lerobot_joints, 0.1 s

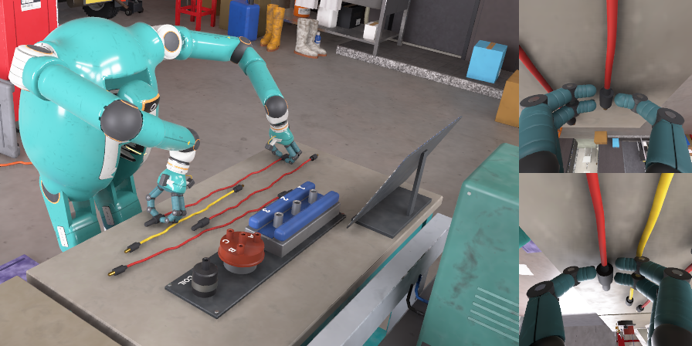R joints 91 25 -101 104 84 -86 103, 318 -79 5, -2 -40 -92, 100 -6 0, 23, tips 0 -20 130, 12 20 130, -12 19 131. L joints 27 80 -41 108 54 -84 33, 352 515 5, 1 40 -92, -100 6 1, 23, tips 0 20 130, 12 -20 130, -12 -19 130. Torso joints 485. Base. Camera 1305 -1166 922, -47 76 -45, 82 57 10
{"right_j1.pos": 91.2, "right_j2.pos": 24.6, "right_j3.pos": -101.4, "right_j4.pos": 104.3, "right_j5.pos": 83.6, "right_j6.pos": -86.0, "right_j7.pos": 103.5, "right_grip.pos": 18, "right_thumb_x.pos": 0.0, "right_thumb_y.pos": -20.3, "right_thumb_z.pos": 129.7, "right_index_x.pos": 11.5, "right_index_y.pos": 20.1, "right_index_z.pos": 129.9, "right_middle_x.pos": -11.5, "right_middle_y.pos": 18.7, "right_middle_z.pos": 130.6, "left_j1.pos": 26.6, "left_j2.pos": 80.4, "left_j3.pos": -41.0, "left_j4.pos": 107.6, "left_j5.pos": 54.2, "left_j6.pos": -84.3, "left_j7.pos": 33.2, "left_grip.pos": 18, "left_thumb_x.pos": 0.0, "left_thumb_y.pos": 20.3, "left_thumb_z.pos": 129.7, "left_index_x.pos": 11.5, "left_index_y.pos": -19.6, "left_index_z.pos": 129.8, "left_middle_x.pos": -11.5, "left_middle_y.pos": -19.4, "left_middle_z.pos": 130.3, "t1.pos": 485.2, "forward.pos": 0.0, "left.pos": 0.0, "turn_left.pos": 0.0}

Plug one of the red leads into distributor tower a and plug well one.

{"right_j1.pos": 91.0, "right_j2.pos": 24.5, "right_j3.pos": -101.5, "right_j4.pos": 104.1, "right_j5.pos": 83.5, "right_j6.pos": -85.9, "right_j7.pos": 103.4, "right_grip.pos": 13, "right_thumb_x.pos": 0.0, "right_thumb_y.pos": -19.1, "right_thumb_z.pos": 129.6, "right_index_x.pos": 11.5, "right_index_y.pos": 16.8, "right_index_z.pos": 130.9, "right_middle_x.pos": -11.5, "right_middle_y.pos": 13.7, "right_middle_z.pos": 130.6, "left_j1.pos": 26.4, "left_j2.pos": 80.3, "left_j3.pos": -41.0, "left_j4.pos": 107.5, "left_j5.pos": 54.0, "left_j6.pos": -84.0, "left_j7.pos": 33.3, "left_grip.pos": 13, "left_thumb_x.pos": 0.0, "left_thumb_y.pos": 18.3, "left_thumb_z.pos": 129.7, "left_index_x.pos": 11.5, "left_index_y.pos": -16.4, "left_index_z.pos": 130.6, "left_middle_x.pos": -11.5, "left_middle_y.pos": -14.4, "left_middle_z.pos": 130.3, "t1.pos": 485.1, "forward.pos": -0.2, "left.pos": 0.1, "turn_left.pos": 0.0}
